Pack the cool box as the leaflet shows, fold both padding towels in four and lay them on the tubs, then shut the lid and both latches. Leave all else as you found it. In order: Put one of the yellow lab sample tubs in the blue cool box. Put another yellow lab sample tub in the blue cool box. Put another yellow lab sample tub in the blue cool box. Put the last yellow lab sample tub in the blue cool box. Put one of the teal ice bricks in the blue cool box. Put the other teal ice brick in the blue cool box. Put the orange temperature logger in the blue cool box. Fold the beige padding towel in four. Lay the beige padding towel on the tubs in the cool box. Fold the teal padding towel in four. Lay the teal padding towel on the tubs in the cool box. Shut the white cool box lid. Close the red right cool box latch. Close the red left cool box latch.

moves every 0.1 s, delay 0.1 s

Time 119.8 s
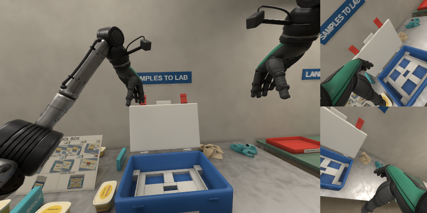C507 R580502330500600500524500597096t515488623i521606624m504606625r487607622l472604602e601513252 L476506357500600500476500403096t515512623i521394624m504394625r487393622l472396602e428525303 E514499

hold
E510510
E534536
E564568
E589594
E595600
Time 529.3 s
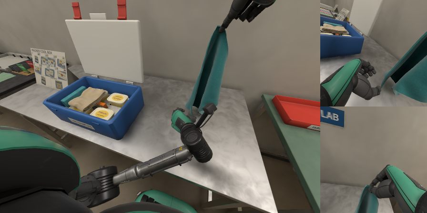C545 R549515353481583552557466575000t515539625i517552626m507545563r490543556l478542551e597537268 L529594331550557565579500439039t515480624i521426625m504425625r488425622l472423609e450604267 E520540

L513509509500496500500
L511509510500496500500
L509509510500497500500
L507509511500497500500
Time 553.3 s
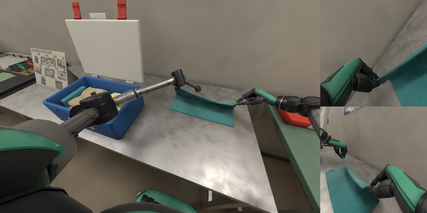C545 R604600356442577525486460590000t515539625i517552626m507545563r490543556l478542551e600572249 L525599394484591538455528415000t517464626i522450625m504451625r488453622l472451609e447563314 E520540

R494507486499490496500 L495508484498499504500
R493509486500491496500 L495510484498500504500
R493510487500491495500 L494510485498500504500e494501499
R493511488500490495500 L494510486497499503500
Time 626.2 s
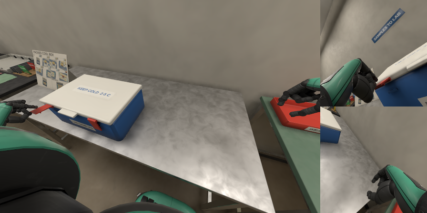C545 R601562311487598514474483595014t515526625i515568626m507543574r490540566l478539560e620560209 L353582336507554584495584446000t521456580i517452625m506456574r490460566l478462560e401584222 E520540

L499513496505500500500
L499514497506500500500
L500515498507500499500
L501515500507500499500i500501500
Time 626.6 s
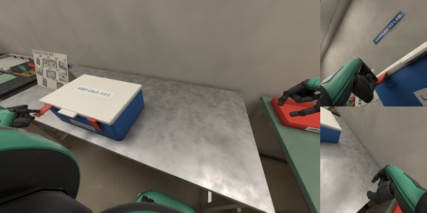C545 R601562311487598514474483595014t515526625i515568626m507543574r490540566l478539560e620560209 L352588335508549587495587452000t521456580i517451625m506456574r490460566l478462560e406589226 E520540

L501516503507500499500
L501515504507500499500
L502514505506500500500
L502513506506500500500e505505513
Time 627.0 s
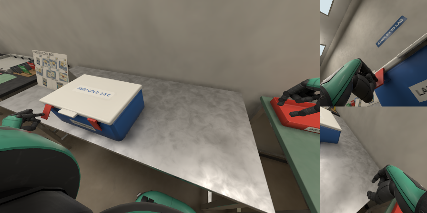C545 R601562311487598514474483595014t515526625i515568626m507543574r490540566l478539560e620560209 L353594335508539592497592461000t521456580i517453624m506456574r490460566l478462560e410594232 E520540

L502512507506500499500
L502511507506500499500
L502509508505500500500
L502506505503500500500
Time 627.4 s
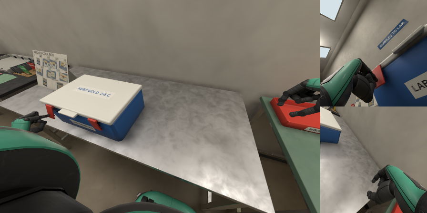C544 R601562311488598514474483595014t515526625i515568626m507543574r490540566l478539560e620560209 L354599338508531595498595469000t521456580i517453624m506456574r490460566l478462560e412597238 E520540

L501502502
L500500500i500498501
hold
hold
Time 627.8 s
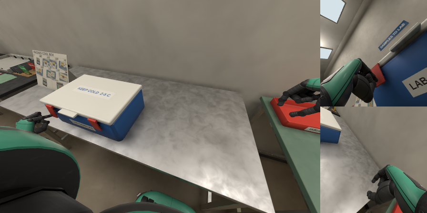C544 R601563311487598514474483595014t515526625i515568626m507543574r490540566l478539560e620560208 L354600339508528596498596472000t521456580i517453624m506456574r490460566l478462560e413598240 E520540

L501501502501500500500
L502503503502500500500
L502504504503500500500
L502504504503500499500
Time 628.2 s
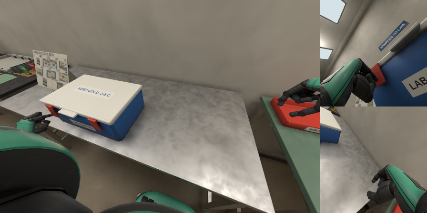C544 R601562311487598514474483595014t515526625i515568626m507543574r490540566l478539560e620560209 L355600340508527596497596473000t521456580i517452625m506456574r490460566l478462560e413598241 E520540

L502503505503500499500i500501500
L502503505503500500500
L502502505503500500500
L502502506502500500500
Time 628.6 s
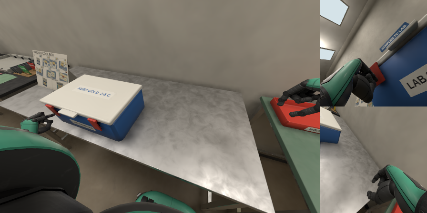C544 R601562311487598514474483595014t515526625i515568626m507543574r490540566l478539560e620560209 L355602342508522597498597478000t521456580i518453624m506456574r490460566l478462560e414599245 E520540

L502502507501500500500
L502502507
L503502508i499497501
L503502509
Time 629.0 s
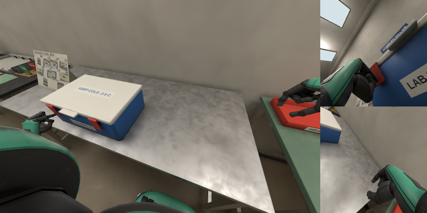C544 R601562311487598515474483595014t515526625i515568626m507543574r490540566l478539560e620560209 L355602343508520598498598480000t521456580i518455624m506456574r490460566l478462560e414599247 E520540

L500501502500500500500
L500503501i499495502
Li499494502
Li499494502
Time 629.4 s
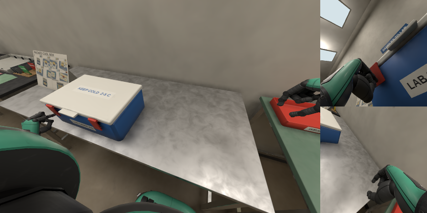C544 R601562311488598514474483595014t515526625i515568626m507543574r490540566l478539560e620560209 L355602342508519598498598481000t521456580i518455624m506456574r490460566l478462560e414599247 E520540

Li499494502
Li499494502
Rt500498500i500502500 Li499493502
R500500499t500492500i500507500 L500499497498501500500
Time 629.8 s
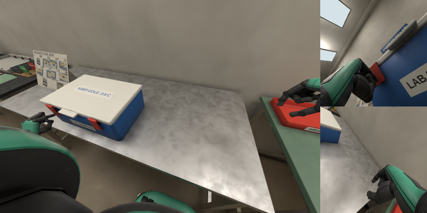C544 R601562311487598515474483595014t515526625i515568626m507543574r490540566l478539560e620560209 L355602342508519598498598481000t521456580i517454624m506456574r490460566l478462560e414599247 E520540

R499499496500501500500t500487500i500513500 L497497490
R498498492500502500500t500483500i500516500 L493493479497500500500i499496501
R497498488500502500500t500482500i500518500 L491489471496499501500i500501500
R497498486500502500500t500483500i500517500 L491485470493499501500
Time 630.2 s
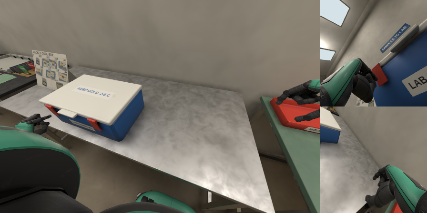C545 R600562308488598515476483595036t515511625i515582626m507543574r490540566l478539560e620560206 L353600336508523597498597477000t521456580i517450625m506456574r490460566l478462560e414598242 E520540

R498499487500502500500 L493481474490498500500i500502500e497492465
R498499488500502500500 L496478478489497500500e497489462
R497498488500502500500 L497475480489497500500
R497497488 L497472482489497501500
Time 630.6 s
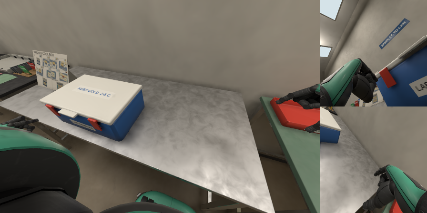C544 R599562303488598516478482596058t515497625i515597626m507543574r490540566l478539560e620559201 L351593326505536593499593464000t521456580i517453624m506456574r490460566l478462560e413596229 E520540

R497498488499502500500 L497470484490497501500
R497498489499502501500 L499469487491498500500
R498498490500502501500 L500468490491498500500
R498499491500502500500 L501473493493498500500e490478477
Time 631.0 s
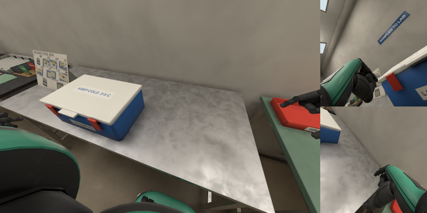C544 R598561299488598515481482597058t515497625i515597626m507543574r490540566l478539560e619561197 L350581319502550587500587450000t521456580i517453624m506456574r490460566l478462560e411588216 E520540

R499500493 L501480496495499501500
R499499496 L501490498
hold
hold
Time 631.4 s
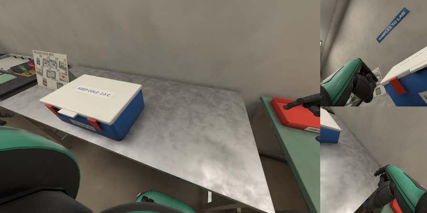C544 R597560296488598516483482597058t515497625i515597626m507543574r490540566l478539560e618563196 L350574318500555584499584445000t521456580i517453624m506456574r490460566l478462560e407581209 E520540

hold
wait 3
L499500499
hold
hold
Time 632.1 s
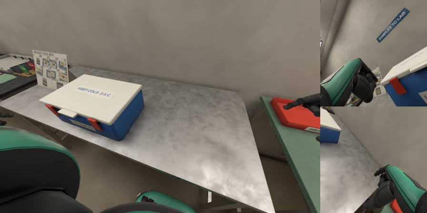C545 R597560296488598516483483597058t515497625i515597626m507543574r490540566l478539560e618563195 L350574317500555584500584445000t521456580i517453624m506456574r490460566l478462560e407581209 E520540

hold
Lt500500502i499496501
Lt499501517i499484504m500499512r500501505l500500501
Lt497518538i500462505m499489533r499498527l501502514
Lt495546541i502454502m498459547r498472551l499490538
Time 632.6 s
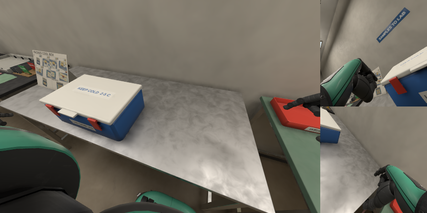C545 R597560296489598516483483597058t515497625i515597626m507543574r490540566l478539560e618563195 L350574317500555584500584445000t521456590i517445626m506457581r490461569l478462561e407581209 E520540

Lt496551527i503461498m498446539r497443550l494458546
Lt497539507i502478496m499455518r499442529l493437529
Lt499519498i503487496m500476502r499458505l496445505
Lm500487499r500481498l500476496
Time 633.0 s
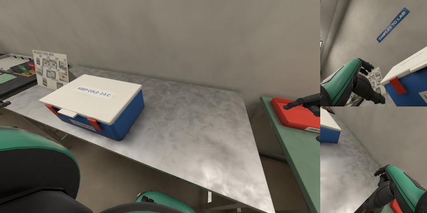C545 R597560296489598516483483597058t515497625i515597626m507543574r490540566l478539560e618563195 L350574317500555584500584445089t516507624i519402626m504404626r488406624l472414609e407581209 E520540

R500500500 Ll500490495
Lm500495500
Ll499495497
hold
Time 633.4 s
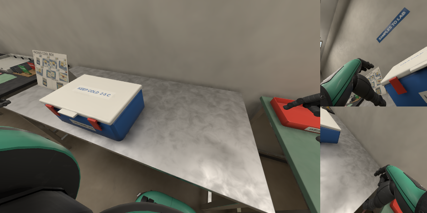C545 R597560296489598516483483597058t515497625i515597626m507543574r490540566l478539560e618563195 L350574317500555584500584445096t515512623i521399626m504394625r487394622l472398604e407581209 E520540

hold
hold
hold
hold
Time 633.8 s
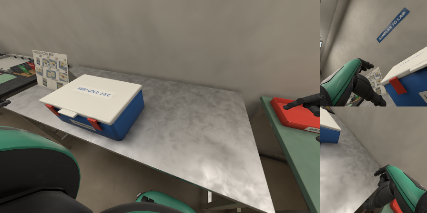C545 R597560296488598516483483597058t515497625i515597626m507543574r490540566l478539560e618563195 L350574317500555584500584445096t515512623i521399626m504394625r487394622l472399604e407581209 E520540

hold
hold
hold
hold
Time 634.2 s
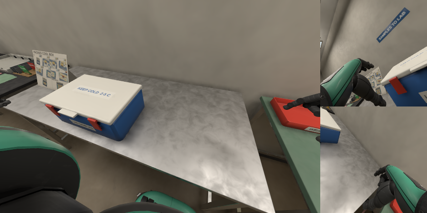C545 R597560296488598516483483597058t515497625i515597626m507543574r490540566l478539560e618563195 L350574317500555584500584445096t515512623i521399626m504394625r487394622l472399604e407581209 E520540

done
